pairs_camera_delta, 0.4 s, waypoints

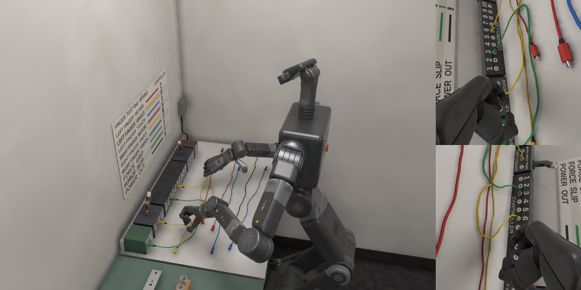R -45 149 2113, -40 41 82, -76 34 -55, 7, tips 17 32 106, 18 63 108, 6 43 74, -10 40 66, -21 39 59. L -142 360 1774, -57 79 19, 36 46 -81, 7, tips 17 -31 106, 18 -63 108, 7 -43 75, -10 -40 66, -22 -39 59. Base. Camera 1296, -1 -85 -53

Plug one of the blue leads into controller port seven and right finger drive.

R: position x=+80 y=-24 z=+55 rotation rx=+1.0 ry=+21.9 rz=+13.8 grip=+1 thumb thumb_x=+0 thumb_y=+0 thumb_z=+0 index index_x=+0 index_y=+0 index_z=+0 middle middle_x=+0 middle_y=+0 middle_z=+0 ring ring_x=+0 ring_y=+0 ring_z=+0 little little_x=+1 little_y=+0 little_z=-1 | L: position x=+58 y=+29 z=-31 rotation rx=+0.4 ry=-23.9 rz=-13.3 grip=+1 thumb thumb_x=+0 thumb_y=+1 thumb_z=+1 index index_x=-1 index_y=+0 index_z=+0 middle middle_x=+0 middle_y=+0 middle_z=+0 ring ring_x=+0 ring_y=+0 ring_z=+0 little little_x=+0 little_y=+0 little_z=+0
